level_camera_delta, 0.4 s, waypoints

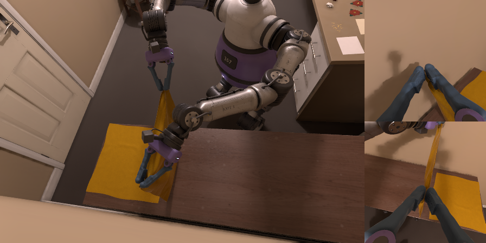R -152 517 424, 1 62 -79, -99 14 9, 1. L -193 515 111, -62 27 -74, -77 0 64, 1. Camera 1688, -15 87 48, 99 17 0

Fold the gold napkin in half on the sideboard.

R500500500500500500499 L500500500500500500499
